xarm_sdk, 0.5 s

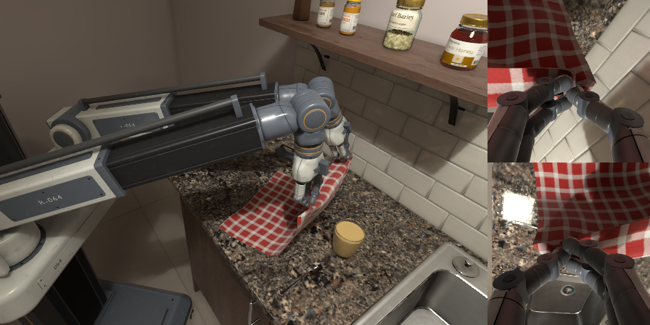R 711 53 235, 13 6 -99, 44 89 11, 0, tips 0 -8 146, 12 2 148, -12 3 147. L 818 277 233, 44 31 -84, 18 89 42, 0, tips 0 6 145, 12 -5 146, -12 -3 147. Camera 646 -485 744, -14 78 -61, 98 19 2
right.set_servo_cartesian([710.7, 53.4, 235.1, 173.5, 5.0, 153.2])
right.set_gripper_position(0)
right.move_thumb(0.0, -7.8, 146.1)
right.move_index(11.5, 2.3, 147.8)
right.move_middle(-11.5, 3.1, 146.7)
left.set_servo_cartesian([817.9, 276.6, 233.4, 153.4, 19.8, 158.9])
left.set_gripper_position(0)
left.move_thumb(0.0, 6.2, 145.3)
left.move_index(11.5, -4.5, 146.3)
left.move_middle(-11.5, -2.8, 147.3)

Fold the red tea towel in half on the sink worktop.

right.set_servo_cartesian([675.0, 69.8, 158.0, 175.1, 3.9, 153.4])
right.move_thumb(0.0, 10.2, 137.1)
right.move_index(11.5, -12.8, 139.7)
right.move_middle(-11.5, -10.7, 139.9)
left.set_servo_cartesian([784.3, 296.4, 157.3, 164.7, 14.5, 162.0])
left.move_thumb(0.0, -18.3, 130.3)
left.move_index(11.5, 15.0, 136.3)
left.move_middle(-11.5, 18.3, 135.3)
